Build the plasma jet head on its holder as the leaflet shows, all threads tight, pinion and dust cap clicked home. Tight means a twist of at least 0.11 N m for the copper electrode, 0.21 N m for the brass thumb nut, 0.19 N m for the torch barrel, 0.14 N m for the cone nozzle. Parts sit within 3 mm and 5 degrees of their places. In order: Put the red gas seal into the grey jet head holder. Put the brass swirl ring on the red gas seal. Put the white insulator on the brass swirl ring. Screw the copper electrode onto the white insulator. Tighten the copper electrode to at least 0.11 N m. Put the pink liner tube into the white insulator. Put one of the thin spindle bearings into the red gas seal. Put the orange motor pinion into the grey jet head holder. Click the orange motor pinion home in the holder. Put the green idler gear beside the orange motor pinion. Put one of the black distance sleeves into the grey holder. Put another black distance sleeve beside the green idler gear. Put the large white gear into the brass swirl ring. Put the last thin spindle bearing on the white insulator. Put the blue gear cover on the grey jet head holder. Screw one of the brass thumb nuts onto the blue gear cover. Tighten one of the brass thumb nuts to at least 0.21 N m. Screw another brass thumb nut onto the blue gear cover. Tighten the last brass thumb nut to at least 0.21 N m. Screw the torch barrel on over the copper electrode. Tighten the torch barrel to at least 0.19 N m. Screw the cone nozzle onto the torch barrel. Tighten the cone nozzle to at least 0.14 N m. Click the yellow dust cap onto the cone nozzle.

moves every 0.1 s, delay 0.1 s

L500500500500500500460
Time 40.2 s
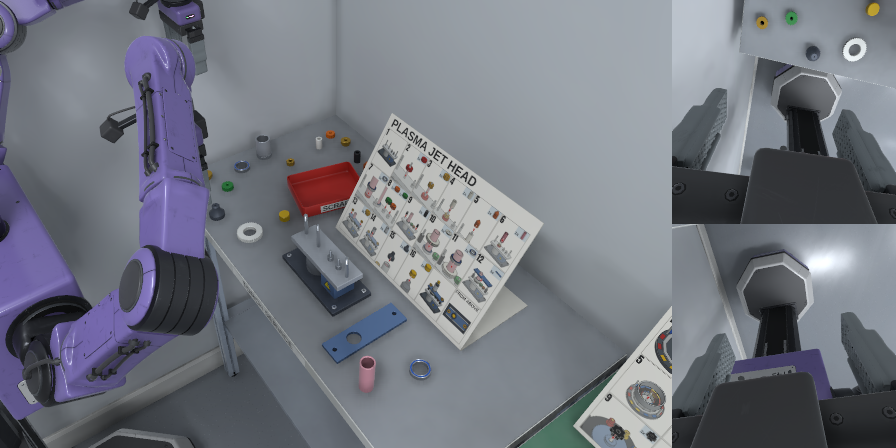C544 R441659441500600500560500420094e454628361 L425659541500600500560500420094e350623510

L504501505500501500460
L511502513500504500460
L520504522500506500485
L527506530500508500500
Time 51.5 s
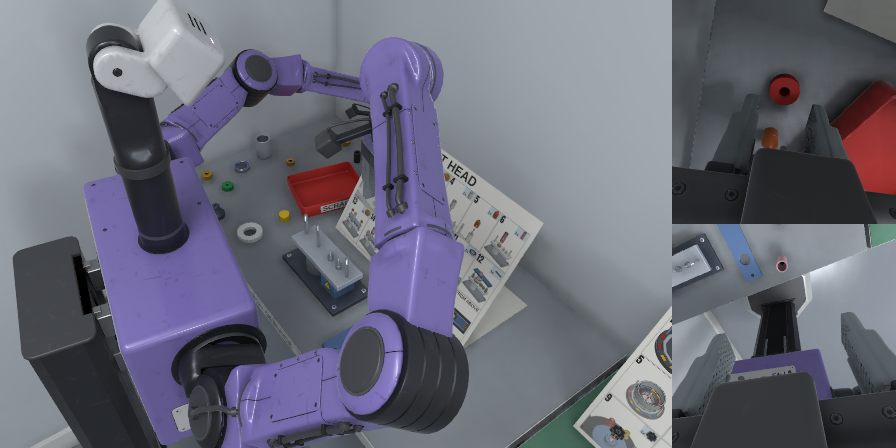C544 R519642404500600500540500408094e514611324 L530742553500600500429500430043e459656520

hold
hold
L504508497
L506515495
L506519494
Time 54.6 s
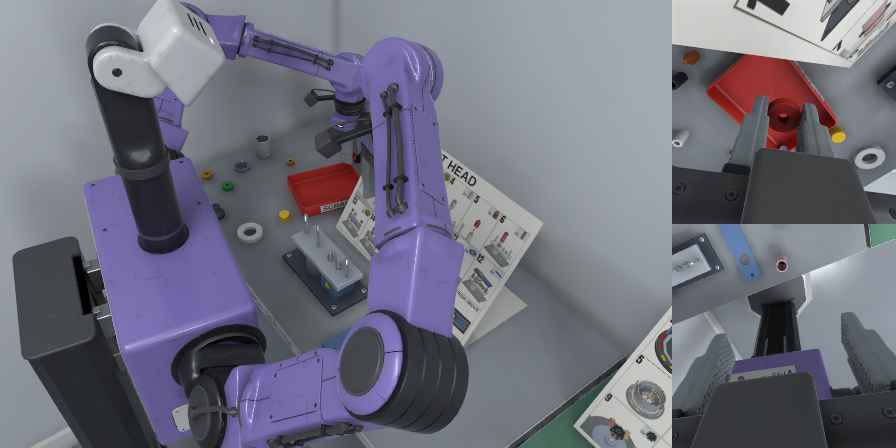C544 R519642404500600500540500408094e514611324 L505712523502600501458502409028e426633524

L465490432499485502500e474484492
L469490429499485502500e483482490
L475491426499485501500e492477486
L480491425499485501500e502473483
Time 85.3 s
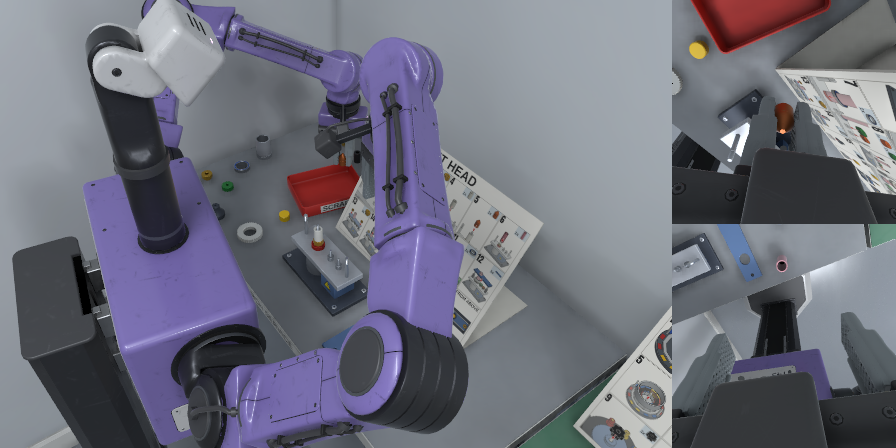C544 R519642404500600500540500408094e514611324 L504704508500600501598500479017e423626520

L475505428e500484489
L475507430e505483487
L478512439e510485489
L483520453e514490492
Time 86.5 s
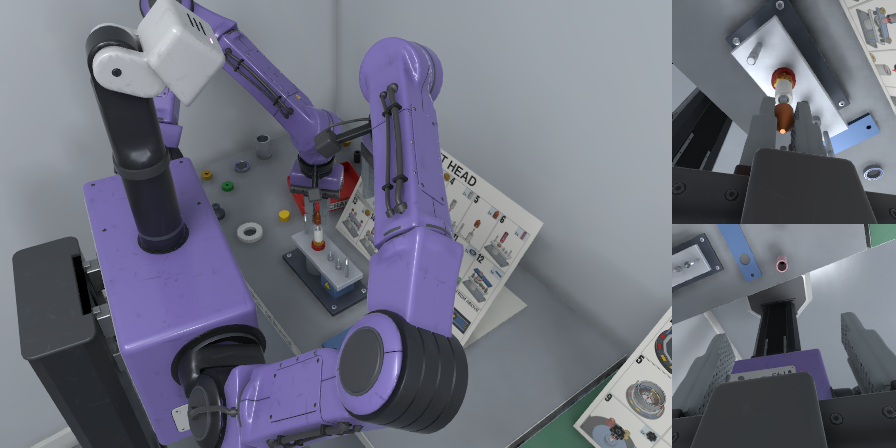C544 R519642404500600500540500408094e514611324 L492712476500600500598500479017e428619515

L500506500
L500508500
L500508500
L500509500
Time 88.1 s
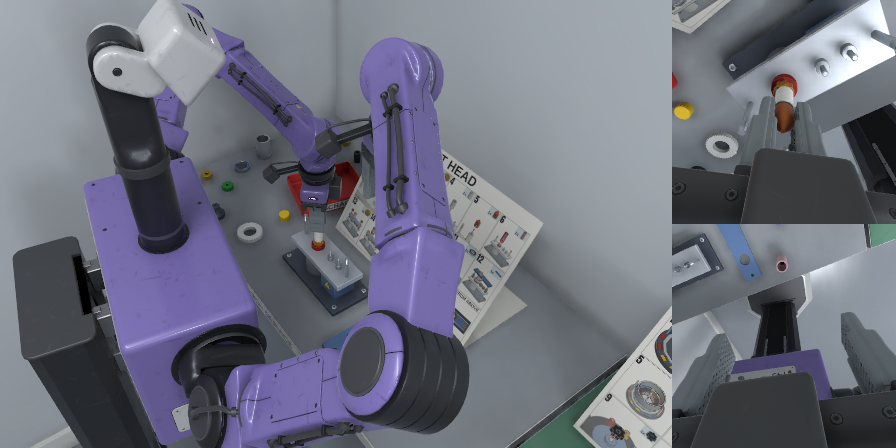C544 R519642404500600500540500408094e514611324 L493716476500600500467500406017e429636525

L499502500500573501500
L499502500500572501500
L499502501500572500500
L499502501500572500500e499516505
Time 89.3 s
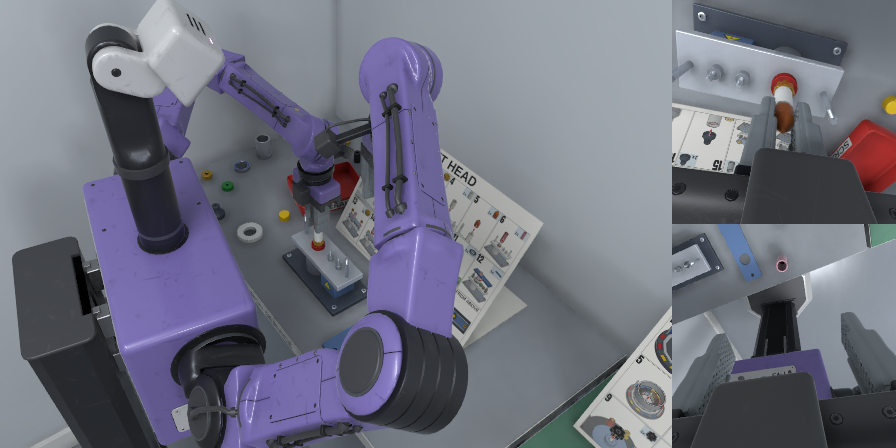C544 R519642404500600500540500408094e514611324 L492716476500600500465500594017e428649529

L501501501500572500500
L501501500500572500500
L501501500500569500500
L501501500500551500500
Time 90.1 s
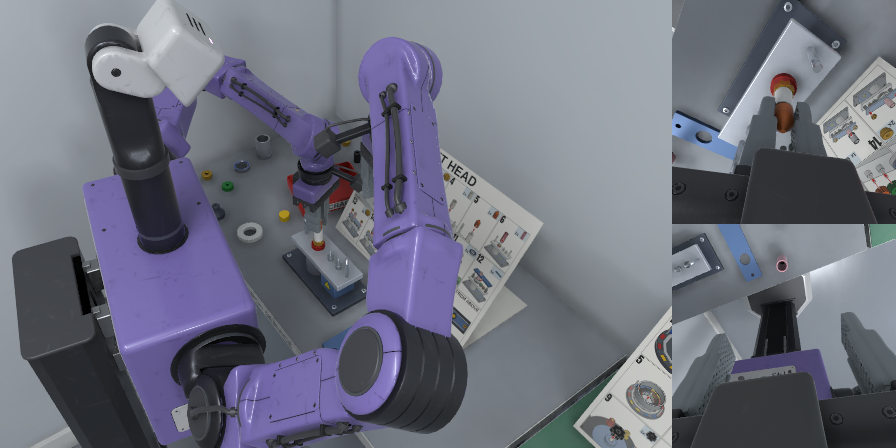C544 R519642404500600500540500408094e514611324 L492716476500600500554500584017e428653530

hold
L501501500500501500511
hold
L501501500
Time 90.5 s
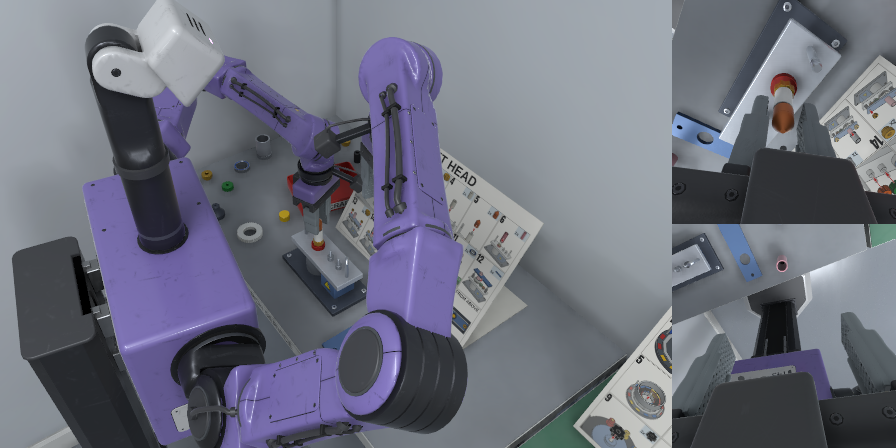C544 R519642404500600500540500408094e514611324 L492716476500600500555500583028e428653530

hold
L500500500500496500500
L499500500500478500500e501499499
L500500500501457500500
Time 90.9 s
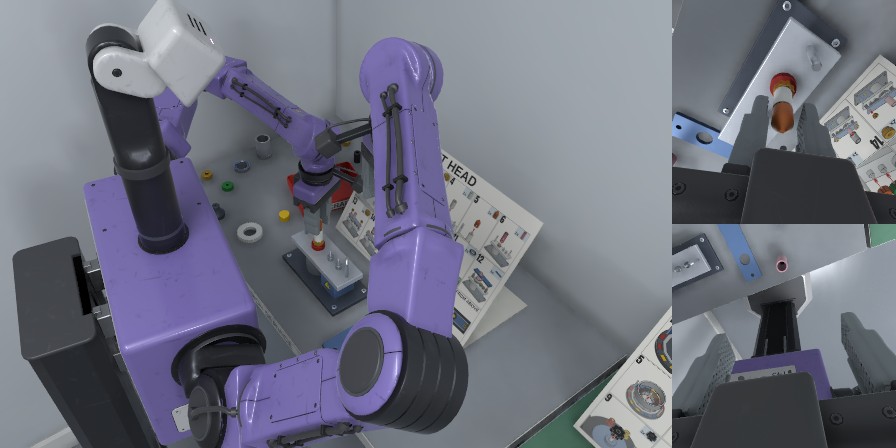C544 R519642404500600500540500408094e514611324 L492717476500600500545500589028e428653530

L500500499501441500500
L500500499501433500500e501493499
L500499500500430500500
L500500500500429500500
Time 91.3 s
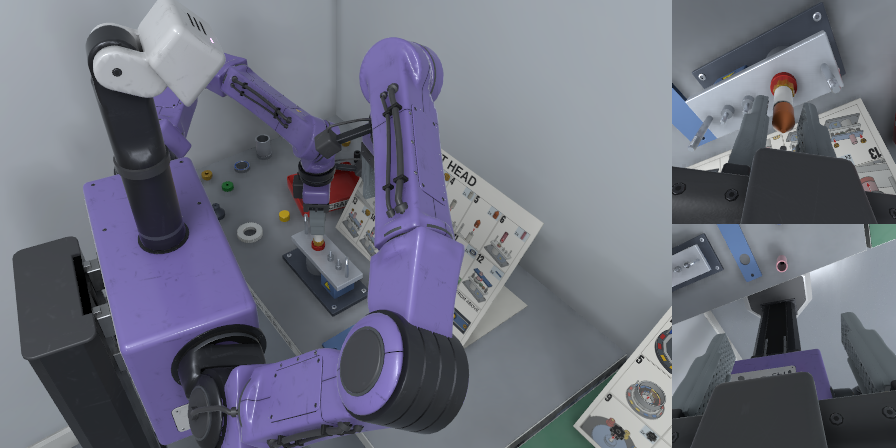C544 R519642404500600500540500408094e514611324 L492717476500600500485500599028e429651530

L500499500500428500500
L500500500500428500500e500490498
L500500500500428500500
L500500500500428500500
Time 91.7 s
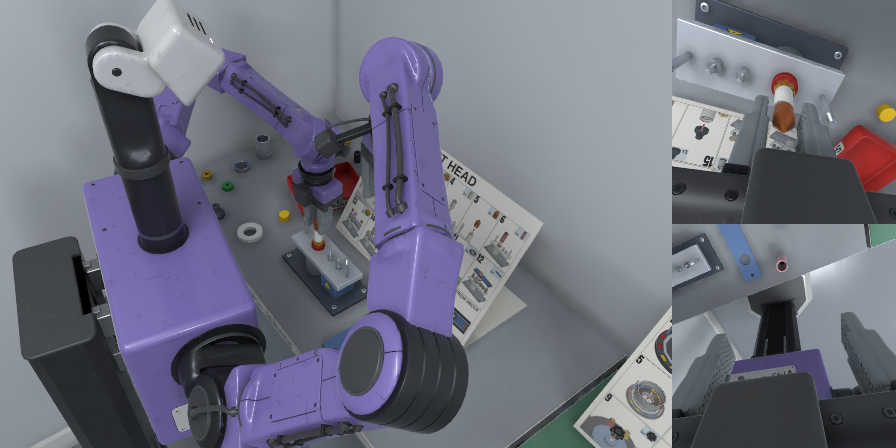C544 R519642404500600500540500408094e514611324 L492716476500600500414500552028e428648529

L500500500500428500500e500489497
L499500500501428500500
L499500500500429500500
L500500500500429500500e501487495
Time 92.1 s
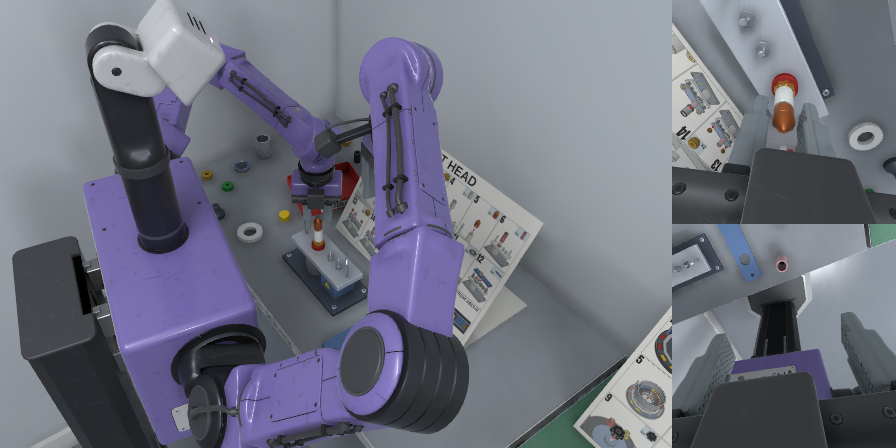C544 R519642404500600500540500408094e514611324 L492717476500600500403500476028e428644528

L500500500500428500500
L500500500500428500500e502486494
L500499500500428500500
L500499500500429500500e502484493
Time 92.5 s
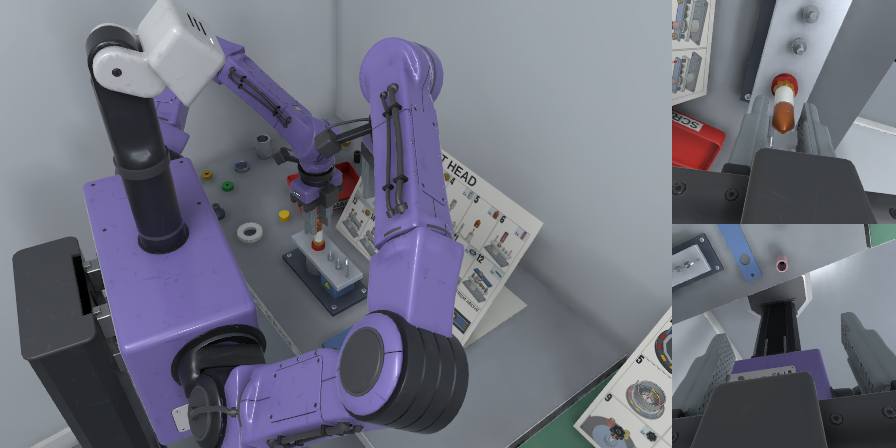C544 R519642404500600500540500408094e514611324 L492717476500600500440500420028e428639526

L500499500500429500500
L500500500500428500500e502482492
L500500500500428500500
L500500500500428500500e502480489
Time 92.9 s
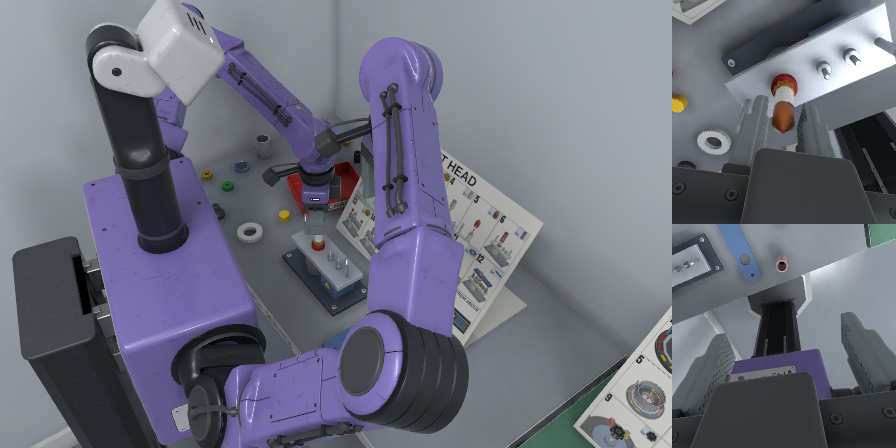C544 R519642404500600500540500408094e514611324 L492717476500600500523500403028e429633523

L500500500500428500500
L500500500500428500500e502477486
L500499500500429500500
L500499500500432500500e502476484
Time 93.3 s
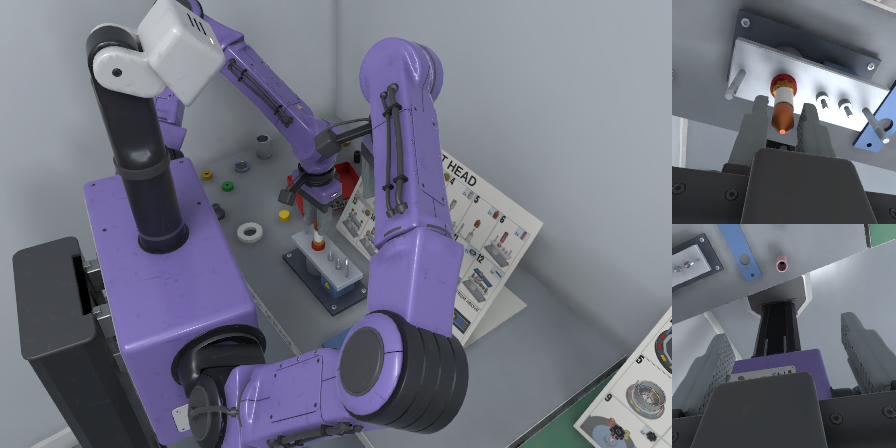C544 R519642404500600500540500408094e514611324 L492717476500600500580500439028e430626519

L500499500500450500500
hold
L500500500
L500500500500496500500
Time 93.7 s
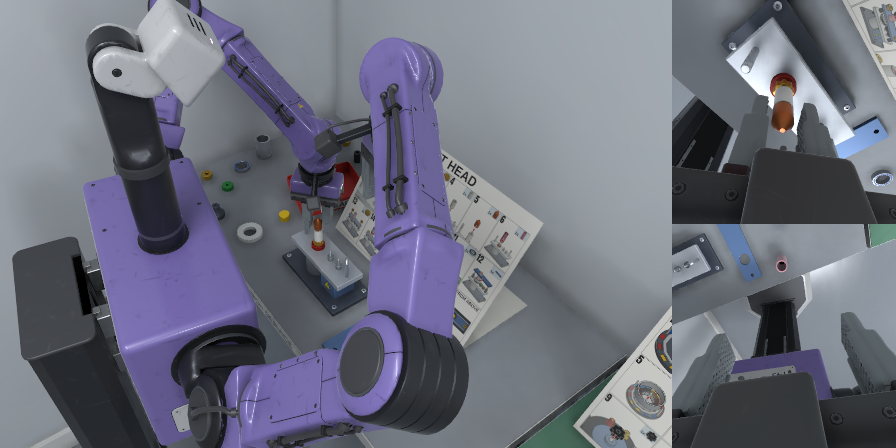C544 R519642404500600500540500408094e514611324 L492716476500600500598500478028e430621516

hold
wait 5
L499500500
hold
hold
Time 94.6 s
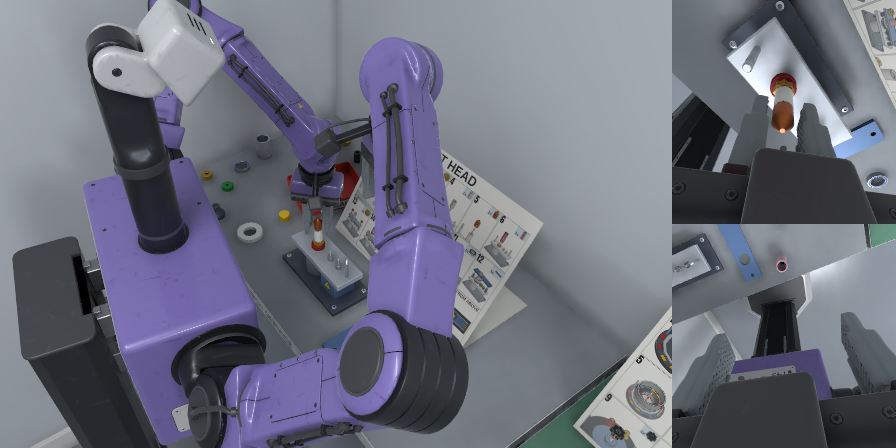C544 R519642404500600500540500408094e514611324 L492716476500600500598500479028e430621516

hold
L500500500500500500472
hold
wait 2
L500500500500504500500
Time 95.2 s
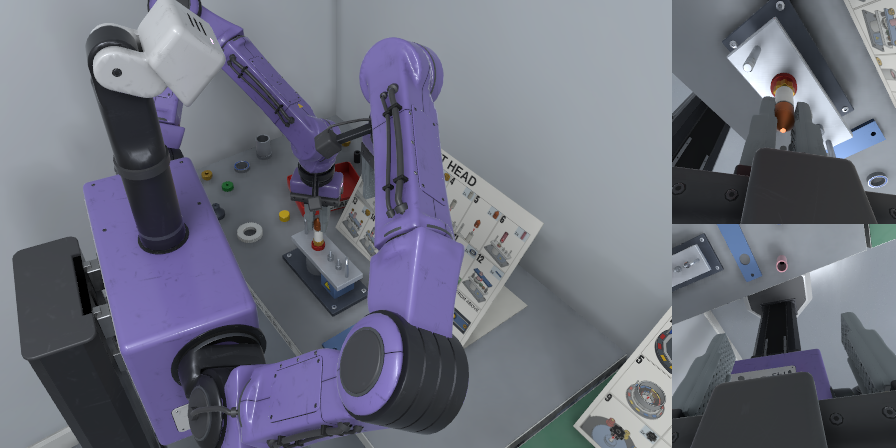C544 R519642404500600500540500408094e514611324 L492716476500600500598500479017e430621516

L500500500500522500500
L500500500500543500500e497518513
L500500500500559500500
L500500500500567500500e497526518
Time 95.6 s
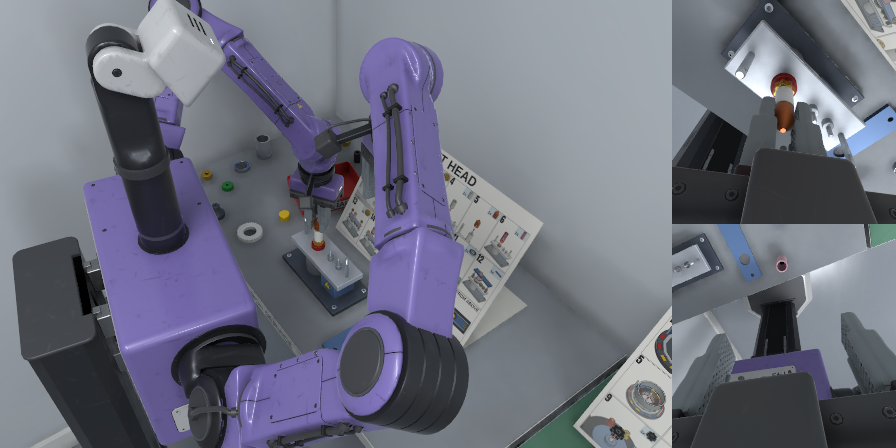C544 R519642404500600500540500408094e514611324 L492716476500600500584500446017e430625518

L500500500500570500500
L500500500500571500500e497525515
L500500500500571500500
L500500500500571500500
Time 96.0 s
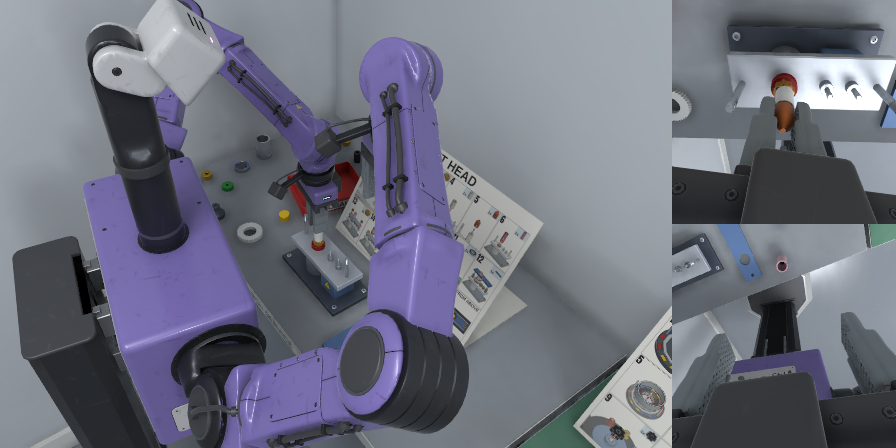C544 R519642404500600500540500408094e514611324 L492716476500600500523500403017e429632523

L500500500500571500500e498521510
L500500499500572500500
L500500499500572500500
L500500499500572501500e500518507
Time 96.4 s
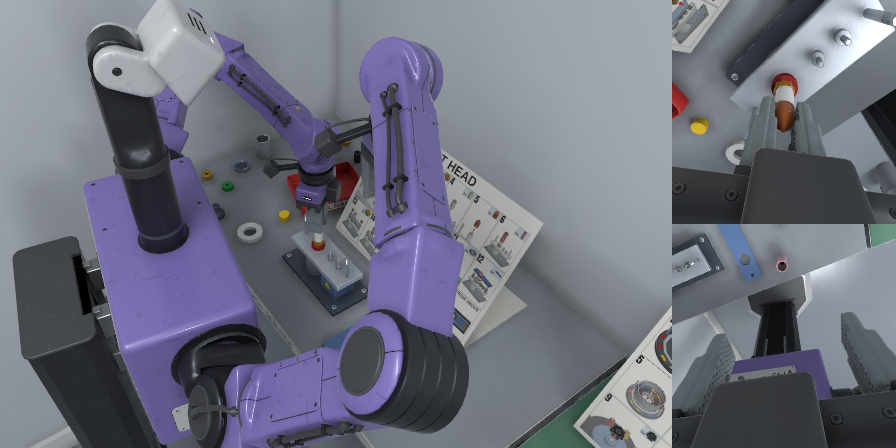C544 R519642404500600500540500408094e514611324 L492716476500600500440500420017e428638526

L500500499500571501500
L500500499500571501500
L500500499500572500500
L500500499500572500500
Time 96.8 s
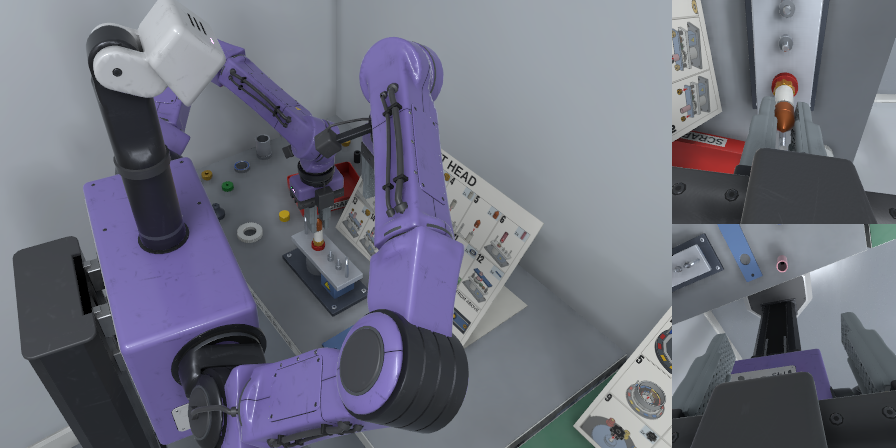C544 R519642404500600500540500408094e514611324 L492716476500600500403500476017e428643528

L499500499500572500500e499514504
L499500499500572500500
L499500499500572501500
L499500499500571501500e501512503
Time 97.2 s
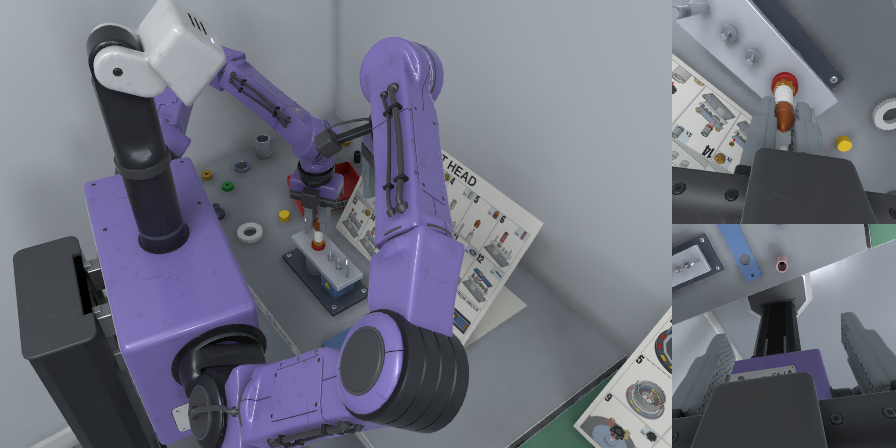C544 R519642404500600500540500408094e514611324 L492716476500600500420500560017e428647529

L499500499500571501500
L499500499500572501500
L499500499500572500500
L499500499500572500500e500511502
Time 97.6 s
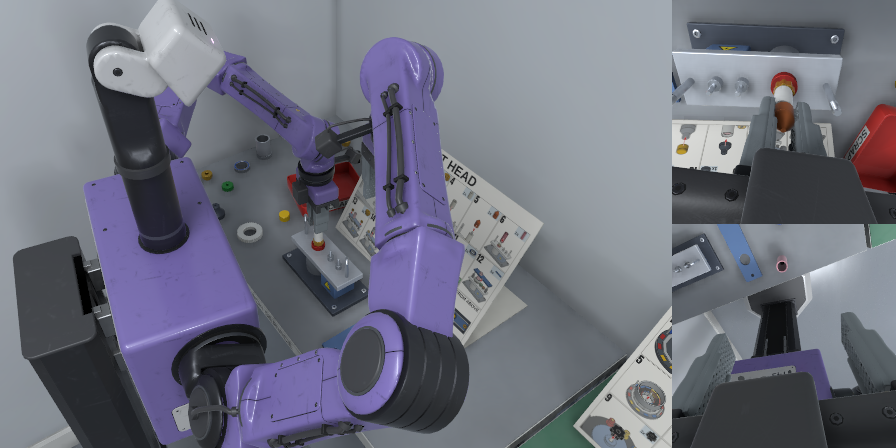C544 R519642404500600500540500408094e514611324 L492717476500600500485500599017e428650529

L499500499500572500500
L499500500500568500500
L499500500500550500500
L499499500500529500500
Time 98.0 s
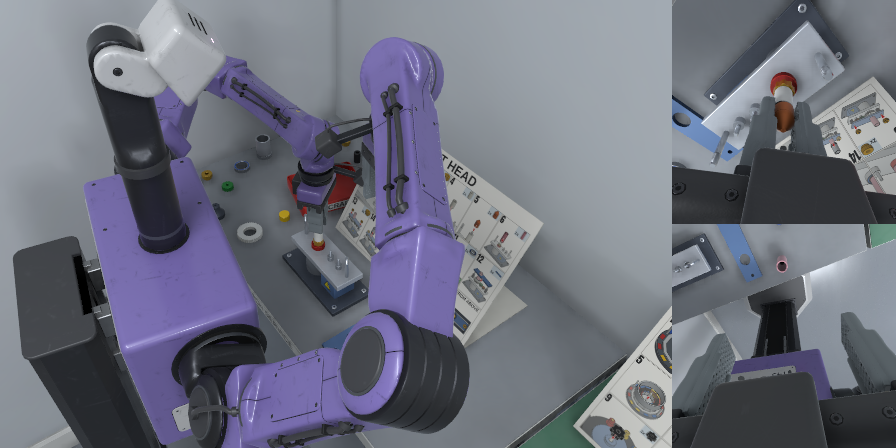C544 R519642404500600500540500408094e514611324 L492717476500600500546500589017e428653530

hold
hold
hold
hold
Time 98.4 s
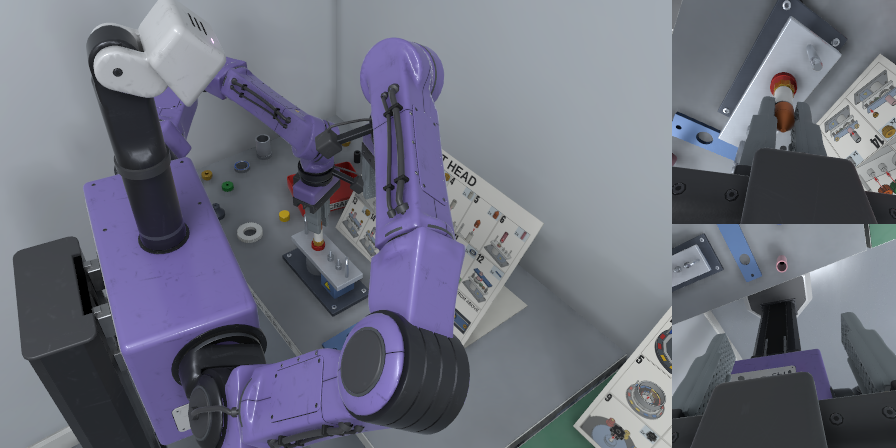C544 R519642404500600500540500408094e514611324 L492717476500600500555500583017e428654530

L499499500500500500511
hold
hold
hold
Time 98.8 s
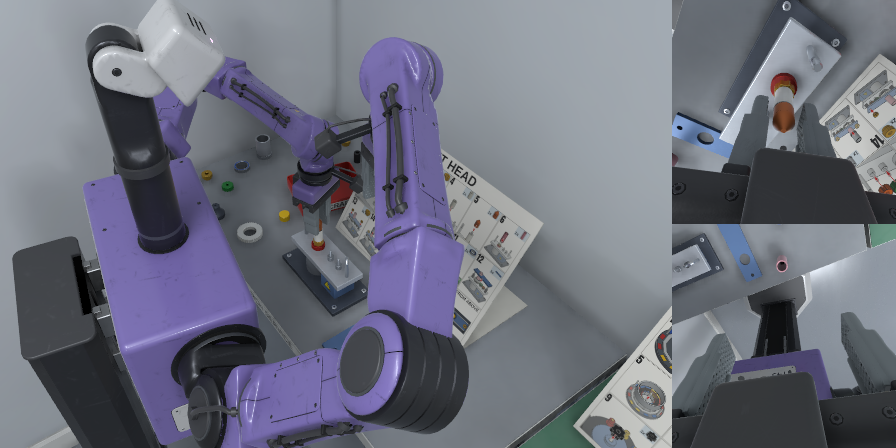C544 R519642404500600500540500408094e514611324 L492716476500600500555500583028e428653530

L500501500500496500500
L500500500500478500500
L500500500500457500500e501497499
L500500500500441500500
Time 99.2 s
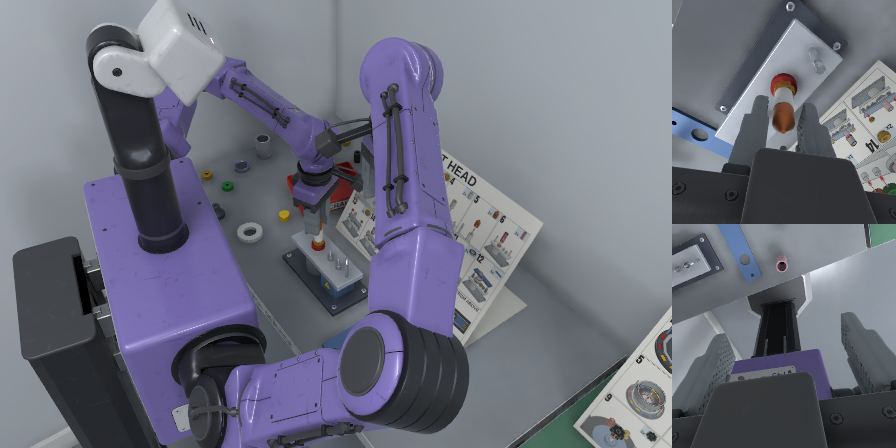C544 R519642404500600500540500408094e514611324 L492716476500600500539500592028e428653530

L500500500500433500500
L500500500500430500500
L500499500500429500500e500491498
L500499499500428500500
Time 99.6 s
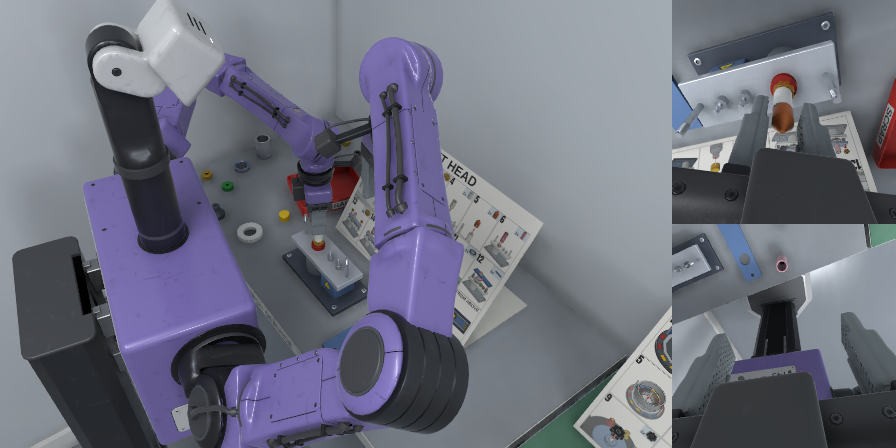C544 R519642404500600500540500408094e514611324 L492716476500600500467500594028e428650529

L500500499500428500500
L500500500500428500500
L500500500500428500500e501490497
L500500500500428500500
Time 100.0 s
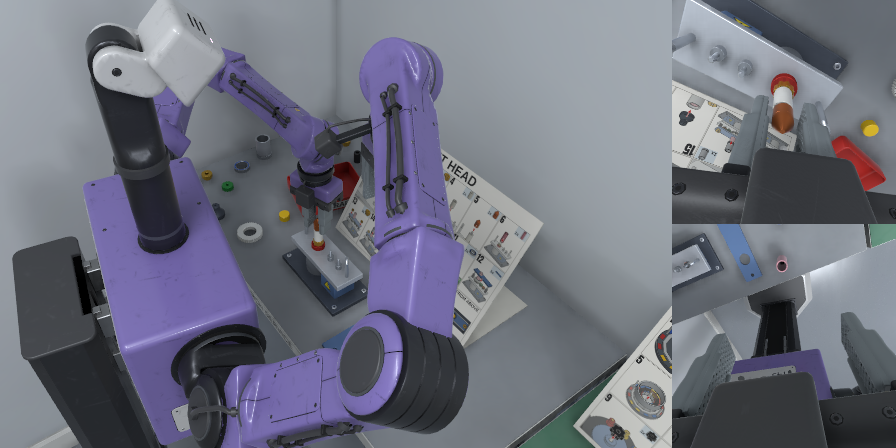C544 R519642404500600500540500408094e514611324 L492716476500600500410500543028e428647529

L500500500500428500500
L500500500500428500500e501488496
L500499500500429500500
L500499500500429500500
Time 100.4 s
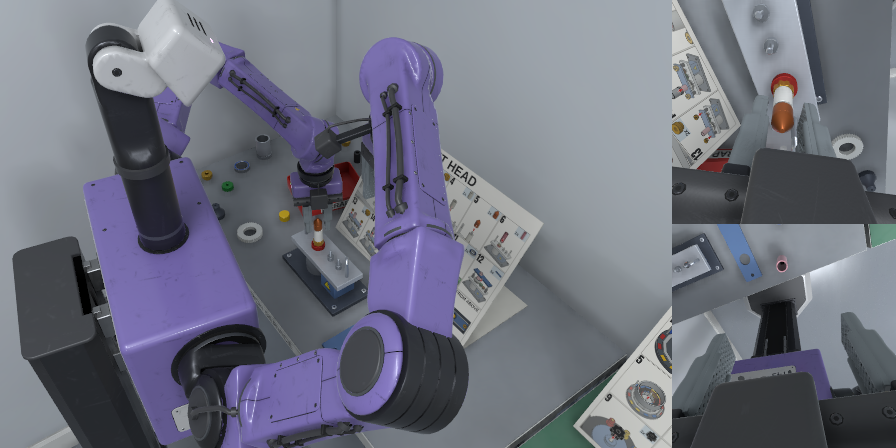C544 R519642404500600500540500408094e514611324 L492717476500600500406500467028e428643528

L500499500500429500500e501485495
L500500500500428500500
L500500500500428500500e501485494
L500500500500428500500
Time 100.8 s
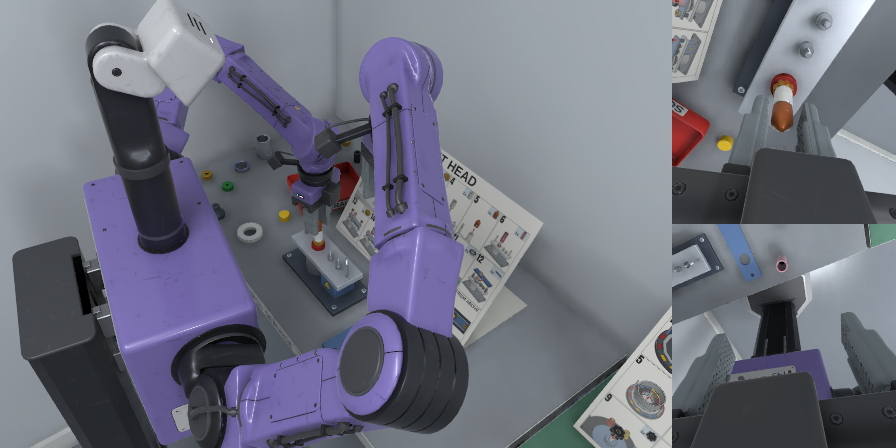C544 R519642404500600500540500408094e514611324 L492717476500600500466500406028e429638526

L500500500500428500500
L500500500500428500500e501481491
L500500500500428500500
L500500500500429500500e502479489
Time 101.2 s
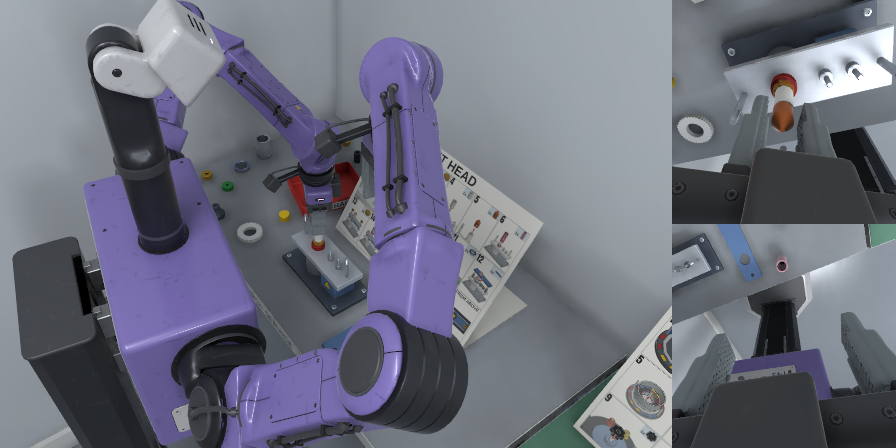C544 R519642404500600500540500408094e514611324 L492717476500600500542500409028e429632523

L500499500500429500500
L500499500500429500500e502476485
L500499500500432500500
L500500500500450500500
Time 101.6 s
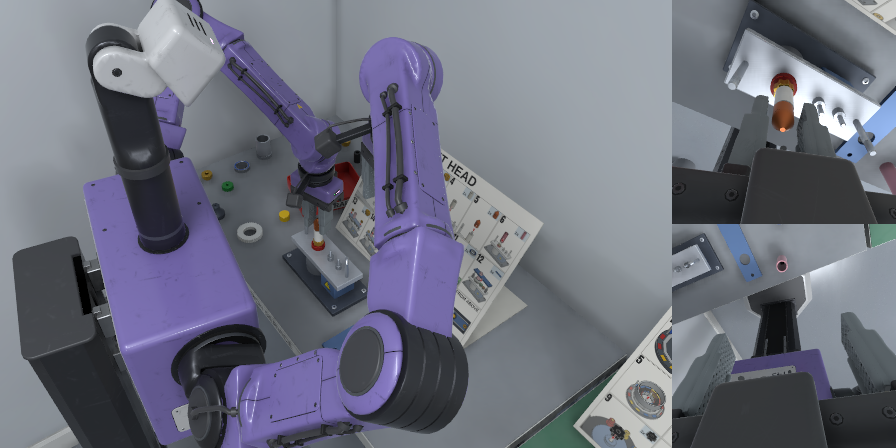C544 R519642404500600500540500408094e514611324 L492716476500600500589500455028e430624518

L500500500500471500500
hold
hold
hold
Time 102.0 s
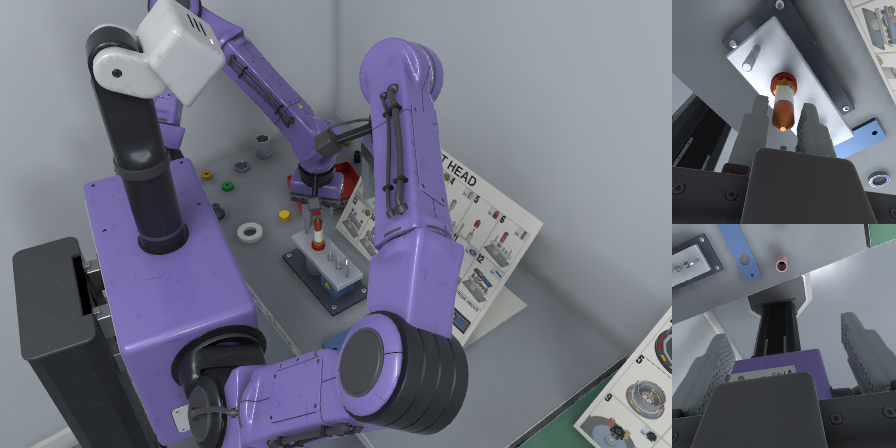C544 R519642404500600500540500408094e514611324 L492716476500600500598500479028e430621516

hold
L500500500500500499472
hold
hold
L500500500500500500500
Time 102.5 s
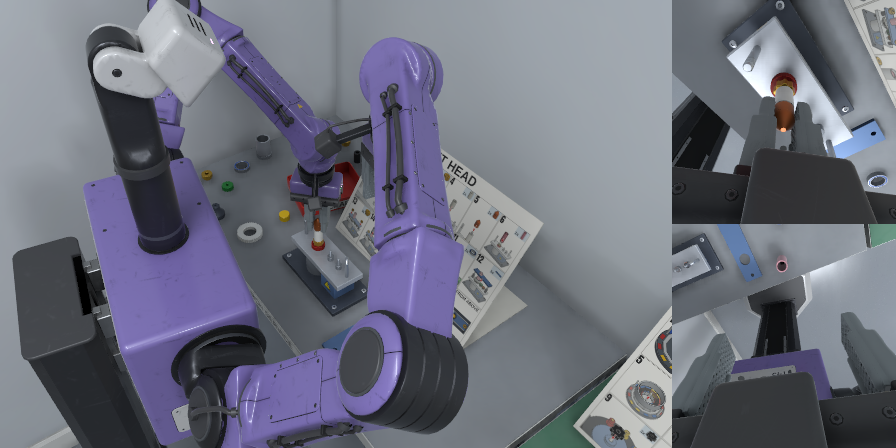C544 R519642404500600500540500408094e514611324 L492717476500600500598500479017e430621516

L500500500500503500500
L500500500500522500500e498511509
L500500500500543500500
L500500500500559500500e497525518
